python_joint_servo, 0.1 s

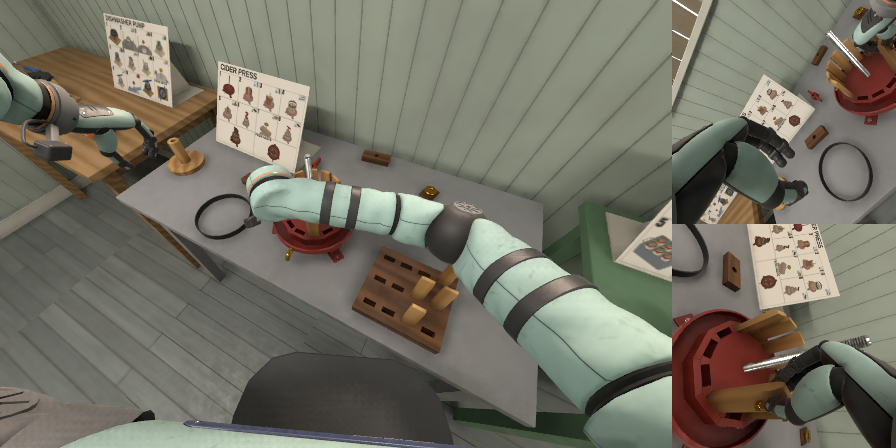R joints 75 2 -66 79 65 -124 109, 483 103 190, 9 -30 -95, 99 15 4, 7, tips 12 29 104, 19 48 106, 5 48 106. L joints 22 106 -7 119 108 -66 30, 437 386 366, 7 19 -98, -93 37 0, 27, tips 13 -20 104, 20 -59 105, 5 -59 105. Torso joints 285. Base. Camera 113 8 644, 59 5 -81, 7 -100 0
right.servo_j([1.311, 0.043, -1.157, 1.376, 1.140, -2.164, 1.898])
right.gripper.move(0.007)
right.move_thumb(0.012, 0.029, 0.104)
right.move_index(0.019, 0.048, 0.106)
right.move_middle(0.005, 0.048, 0.106)
left.servo_j([0.381, 1.851, -0.120, 2.079, 1.880, -1.159, 0.530])
left.gripper.move(0.027)
left.move_thumb(0.013, -0.020, 0.104)
left.move_index(0.020, -0.059, 0.105)
left.move_middle(0.005, -0.059, 0.105)
torso.move(0.285)
base.move(0.000, 0.000, 0.000)

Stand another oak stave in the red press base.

right.servo_j([1.304, 0.041, -1.167, 1.367, 1.125, -2.145, 1.892])
right.gripper.move(0.000)
right.move_thumb(0.014, 0.045, 0.098)
right.move_index(0.018, 0.040, 0.103)
right.move_middle(0.004, 0.041, 0.102)
left.gripper.move(0.026)
